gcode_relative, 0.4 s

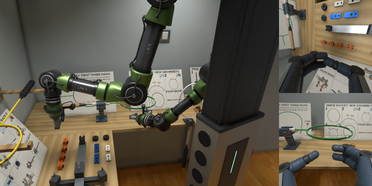R 414 98 911, 92 -30 -24, -28 -95 10, 29, tips 0 -23 130, 12 22 131, -12 22 131. L 357 561 1013, 45 -16 -88, -82 31 -48, 0, tips 0 4 129, 12 -4 131, -12 -4 131. Base. Camera -555 660 1561, 79 -45 -42, -49 -87 3

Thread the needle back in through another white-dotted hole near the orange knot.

T1 G91 G1 X0.0 Y0.0 Z0.0 A0.0 B0.0 C0.0 S28.9
